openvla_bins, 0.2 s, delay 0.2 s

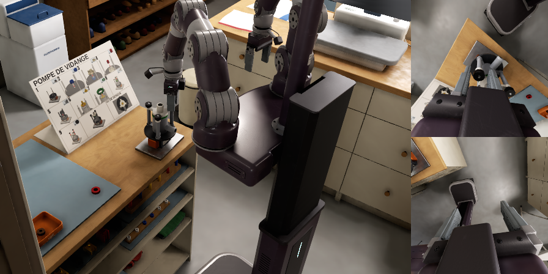R 195 -280 1743, -6 78 62, 67 -43 61, 94. L -126 -123 1740, -6 78 62, -11 61 -78, 40. Base. Camera 1159, 6 -78 -62

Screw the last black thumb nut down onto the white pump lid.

128 128 128 128 128 128 255 128 128 128 128 128 128 104 128 128 128
